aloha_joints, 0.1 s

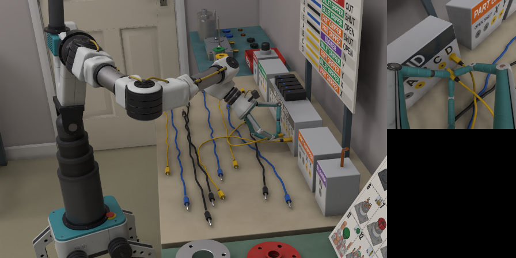R joints 74 83 -71 112 -145 77 43, 595 -568 36, 54 -56 -63, -80 -9 -59, 12, tips 0 -10 165, 13 6 167, -12 6 166. Torso joints 251. Base. Camera -250 -1905 877, 33 83 -45, 91 -40 -6
[1.286, 1.446, -1.238, 1.958, -2.529, 1.336, 0.750, 0.07, 0.000, -0.010, 0.165, 0.013, 0.006, 0.167, -0.012, 0.006, 0.166, 0.251, 0.000, 0.000, 0.000]

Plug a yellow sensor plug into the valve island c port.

[1.286, 1.435, -1.236, 1.937, -2.530, 1.330, 0.741, 0.00, 0.000, -0.009, 0.165, 0.006, 0.005, 0.164, -0.005, 0.005, 0.163, 0.251, 0.000, 0.000, 0.000]
